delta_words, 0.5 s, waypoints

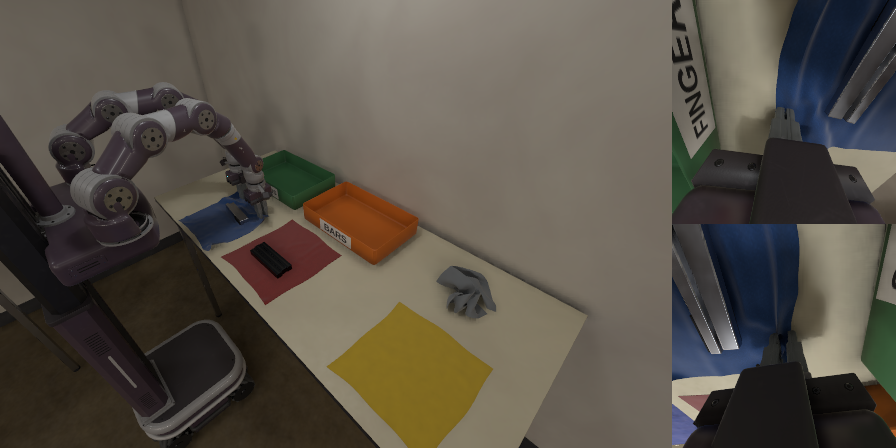R -312 747 1016, 0 100 0, 72 0 69, 13. L -421 745 1151, -3 100 -4, -72 -5 -69, 1. Base. Camera 760, -2 62 78, 100 3 0

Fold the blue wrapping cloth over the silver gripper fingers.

R left 3 down 3 near 4 tipaway 0 close 4 L right 0 close 1 B500500500
